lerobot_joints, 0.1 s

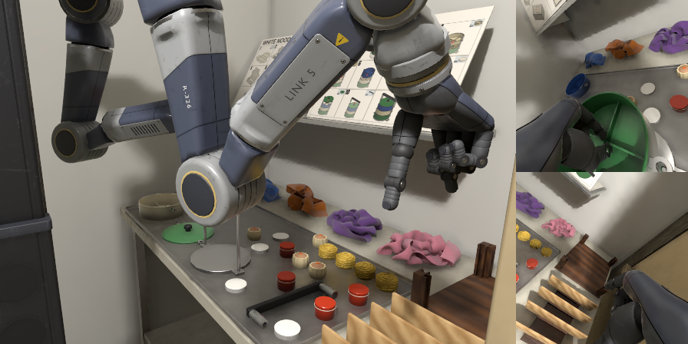R joints 52 16 19 118 33 -115 -52, 291 -444 1117, 0 0 -100, 100 0 0, 72, tips 15 -12 123, 15 106 124, 6 43 74, -10 40 66, -21 39 60. L joints -32 -7 -21 107 -42 -105 92, 305 91 974, 1 2 -100, -67 -74 -2, 0, tips 15 -38 124, 16 -58 125, 7 -45 63, -10 -43 56, -22 -42 51. Torso joints 780. Base. Camera -103 -690 1240, 54 81 -23, 83 -55 0
{"right_j1.pos": 52.1, "right_j2.pos": 16.1, "right_j3.pos": 18.9, "right_j4.pos": 117.6, "right_j5.pos": 33.0, "right_j6.pos": -115.3, "right_j7.pos": -51.8, "right_grip.pos": 75, "right_thumb_x.pos": 15.1, "right_thumb_y.pos": -12.3, "right_thumb_z.pos": 123.0, "right_index_x.pos": 15.4, "right_index_y.pos": 105.5, "right_index_z.pos": 123.8, "right_middle_x.pos": 6.3, "right_middle_y.pos": 43.2, "right_middle_z.pos": 74.4, "right_ring_x.pos": -9.7, "right_ring_y.pos": 40.1, "right_ring_z.pos": 66.1, "right_little_x.pos": -21.0, "right_little_y.pos": 39.1, "right_little_z.pos": 60.1, "left_j1.pos": -32.3, "left_j2.pos": -7.2, "left_j3.pos": -21.2, "left_j4.pos": 107.2, "left_j5.pos": -41.7, "left_j6.pos": -104.7, "left_j7.pos": 91.6, "left_grip.pos": 0, "left_thumb_x.pos": 15.2, "left_thumb_y.pos": -38.1, "left_thumb_z.pos": 124.0, "left_index_x.pos": 15.9, "left_index_y.pos": -57.7, "left_index_z.pos": 124.8, "left_middle_x.pos": 6.7, "left_middle_y.pos": -45.1, "left_middle_z.pos": 63.0, "left_ring_x.pos": -9.8, "left_ring_y.pos": -43.0, "left_ring_z.pos": 55.8, "left_little_x.pos": -21.9, "left_little_y.pos": -41.8, "left_little_z.pos": 51.1, "t1.pos": 779.9, "forward.pos": 0.0, "left.pos": 0.0, "turn_left.pos": 0.0}

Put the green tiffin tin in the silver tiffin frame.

{"right_j1.pos": 52.1, "right_j2.pos": 16.1, "right_j3.pos": 18.9, "right_j4.pos": 117.5, "right_j5.pos": 33.0, "right_j6.pos": -115.3, "right_j7.pos": -51.8, "right_grip.pos": 74, "right_thumb_x.pos": 14.9, "right_thumb_y.pos": -11.9, "right_thumb_z.pos": 123.1, "right_index_x.pos": 15.4, "right_index_y.pos": 105.7, "right_index_z.pos": 124.1, "right_middle_x.pos": 6.3, "right_middle_y.pos": 43.3, "right_middle_z.pos": 74.6, "right_ring_x.pos": -9.7, "right_ring_y.pos": 40.6, "right_ring_z.pos": 66.2, "right_little_x.pos": -21.0, "right_little_y.pos": 38.8, "right_little_z.pos": 60.5, "left_j1.pos": -32.0, "left_j2.pos": -7.6, "left_j3.pos": -20.8, "left_j4.pos": 106.8, "left_j5.pos": -41.1, "left_j6.pos": -103.5, "left_j7.pos": 91.6, "left_grip.pos": 0, "left_thumb_x.pos": 16.3, "left_thumb_y.pos": -48.1, "left_thumb_z.pos": 120.5, "left_index_x.pos": 17.3, "left_index_y.pos": -46.8, "left_index_z.pos": 120.9, "left_middle_x.pos": 6.7, "left_middle_y.pos": -45.1, "left_middle_z.pos": 62.9, "left_ring_x.pos": -9.9, "left_ring_y.pos": -43.2, "left_ring_z.pos": 55.6, "left_little_x.pos": -21.6, "left_little_y.pos": -41.8, "left_little_z.pos": 51.3, "t1.pos": 780.0, "forward.pos": -0.2, "left.pos": 0.1, "turn_left.pos": 0.0}
